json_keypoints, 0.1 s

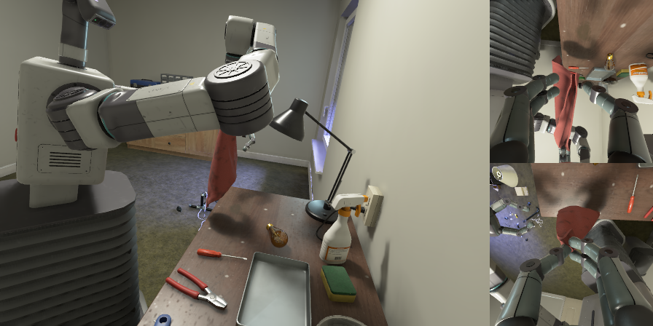R 480 -157 1153, 6 20 -98, -66 -72 -19, 0, tips 0 -8 145, 12 4 146, -12 4 146. L 617 -21 982, -54 -54 -64, 72 -69 -3, 35, tips 0 27 145, 12 -26 147, -12 -26 147. Camera 49 -885 1297, 54 77 -35, 83 -54 9
{"right": {"points": [471.9, -180.9, 1270.1, 486.1, -149.5, 1154.7, 472.9, -164.0, 1150.9], "thumb": [0.0, -8.3, 145.2], "index": [11.5, 3.9, 146.1], "middle": [-11.5, 4.0, 146.2]}, "left": {"points": [682.5, 43.7, 1058.8, 637.3, -40.5, 981.1, 597.2, -2.2, 982.8], "thumb": [0.0, 26.6, 145.4], "index": [11.5, -26.1, 146.5], "middle": [-11.5, -25.7, 146.6]}}

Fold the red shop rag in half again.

{"right": {"points": [471.8, -180.6, 1270.4, 486.1, -149.1, 1155.0, 472.8, -163.6, 1151.2], "thumb": [0.0, 20.2, 127.2], "index": [11.5, -18.1, 133.9], "middle": [-11.5, -17.4, 133.9]}, "left": {"points": [681.8, 43.6, 1059.3, 636.6, -40.4, 981.5, 596.6, -2.3, 983.2], "thumb": [0.0, 26.9, 145.5], "index": [11.5, -26.5, 146.6], "middle": [-11.5, -24.8, 146.1]}}
